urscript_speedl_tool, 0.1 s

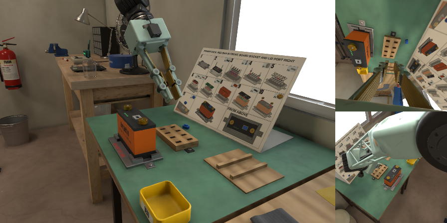R 16 177 663, 41 80 -45, 82 -11 56, 22. Camera 325, 1 34 94, 100 -2 0

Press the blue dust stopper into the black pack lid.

speedl(in_tool([0.076, 0.098, 0.024, -0.28, -0.52, -0.39]), a=5)
rq_move(222)
